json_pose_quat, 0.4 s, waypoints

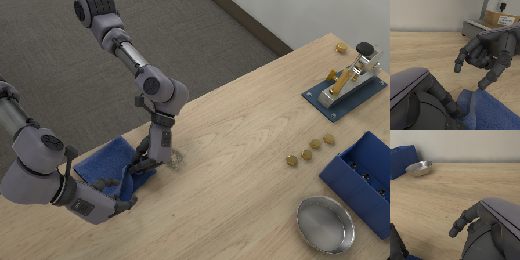R 573 -53 65, -15 66 -73, 99 7 -13, 29, tips 15 17 125, 23 77 126, 5 44 74, -11 40 66, -27 37 59. L 520 15 39, -24 -64 -73, -95 30 5, 0, tips 13 -40 126, 21 -53 126, 5 -45 63, -12 -43 56, -28 -40 51. Base. Camera 857 -159 757, -37 44 -82, 67 74 10
{"right": {"position": [0.573, -0.053, 0.065], "rotation": [0.306, -0.652, -0.664, -0.200], "gripper": 0.029, "thumb": [0.015, 0.017, 0.125], "index": [0.023, 0.077, 0.126], "middle": [0.005, 0.044, 0.074], "ring": [-0.011, 0.040, 0.066], "little": [-0.027, 0.037, 0.059]}, "left": {"position": [0.520, 0.015, 0.039], "rotation": [0.309, 0.558, -0.745, 0.195], "gripper": 0.000, "thumb": [0.013, -0.040, 0.126], "index": [0.021, -0.053, 0.126], "middle": [0.005, -0.045, 0.063], "ring": [-0.012, -0.043, 0.056], "little": [-0.028, -0.040, 0.051]}, "base": [0.000, 0.000, 0.000]}

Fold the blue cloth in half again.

{"right": {"position": [0.552, -0.052, 0.046], "rotation": [0.310, -0.651, -0.665, -0.195], "gripper": 0.033, "thumb": [0.015, 0.014, 0.125], "index": [0.024, 0.080, 0.126]}, "left": {"position": [0.520, 0.014, 0.047], "rotation": [0.310, 0.555, -0.747, 0.194], "thumb": [0.016, -0.057, 0.120], "index": [0.019, -0.036, 0.120], "little": [-0.027, -0.040, 0.051]}}
